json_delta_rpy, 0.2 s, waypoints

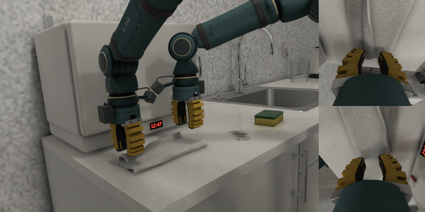R 655 138 65, 0 0 -100, 100 -3 0, 33. L 665 323 44, -1 0 -100, -100 1 1, 33. Camera 170 618 244, 77 -61 -19, -63 -77 -7

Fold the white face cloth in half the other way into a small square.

{"right": {"position": {"x": -15.1, "y": -25.6, "z": 38.4}, "rotation": {"roll": 0.0, "pitch": 0.1, "yaw": 0.0}, "grip": 0.36}, "left": {"position": {"x": 0.2, "y": 0.6, "z": 18.3}, "rotation": {"roll": 0.0, "pitch": 0.0, "yaw": 9.0}, "grip": 0.36}}
